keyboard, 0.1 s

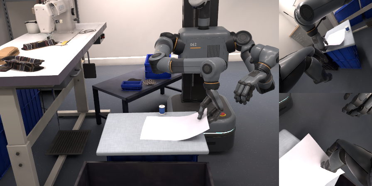R 244 591 1103, -59 80 -14, 81 58 -12, 4, tips 17 34 124, 24 51 125, 6 57 125, -13 54 122. L 435 542 1176, -12 99 -7, 86 14 50, 40, tips 17 -19 124, 26 -75 125, 6 -75 124, -15 -76 121. Camera 1102, -2 39 92, 100 5 0

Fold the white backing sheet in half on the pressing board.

R> r1 x3 thumb 0 2 0 middle 0 -2 0 ring 0 -1 0
